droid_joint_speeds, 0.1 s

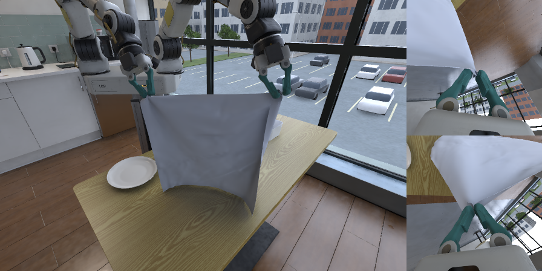R joints -20 34 28 89 -32 27 70, 492 196 1132, 44 38 -82, 1 90 43, 1. L joints 36 39 1 71 -1 39 -41, 553 528 1149, 42 29 -86, 3 94 33, 6. Torso joints 754. Camera 994 358 1288, -86 -3 -50, -2 100 -2

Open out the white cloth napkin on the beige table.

[0.11, 0.53, 0.05, -1.04, -0.06, 0.29, -0.73, 0.98, -0.18, 0.26, -0.04, -0.51, 0.02, -0.06, 0.29, 0.93, 0.000]
